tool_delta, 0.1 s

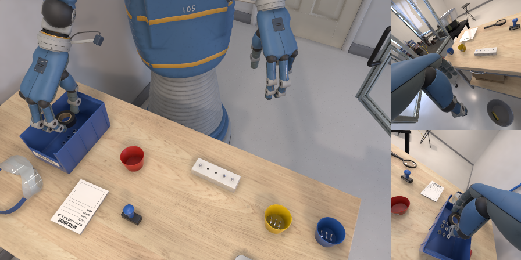R -411 758 639, 0 100 1, -46 1 -89, 51, tips 27 32 198, 42 108 200, 11 111 200, -19 69 90. L 229 738 796, 0 100 0, -29 0 96, 125, tips 26 1 198, 41 -150 200, 11 -151 199, -18 -65 106. Camera 1761, 0 79 61, 100 0 0

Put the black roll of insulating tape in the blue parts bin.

R500500523500500500485t502518497i499491498m500494498r500500500 L500500500t500500500i501499500m500500500r500500500
